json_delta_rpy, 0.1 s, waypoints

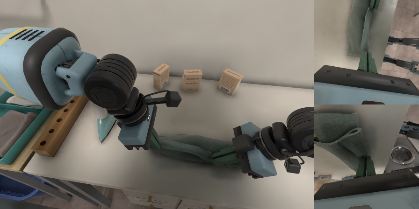R 388 -128 867, 0 56 -83, -100 0 0, 5. L 384 44 916, 0 -34 -94, -100 1 0, 3. Base. Head 9 49. Camera 202 12 1277, 65 10 -75, 15 -99 0

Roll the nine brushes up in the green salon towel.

{"right": {"position": {"x": -0.1, "y": 0.1, "z": -0.2}, "rotation": {"roll": 0.4, "pitch": -0.2, "yaw": 0.1}, "grip": 0.06}, "left": {"position": {"x": -0.7, "y": 5.1, "z": -16.9}, "rotation": {"roll": 0.0, "pitch": 0.0, "yaw": 0.5}, "grip": 0.01}, "base": {"forward": 0.0, "left": 0.4, "turn_left": 0.0}, "head": {"pan": 0.2, "tilt": 0.0}}
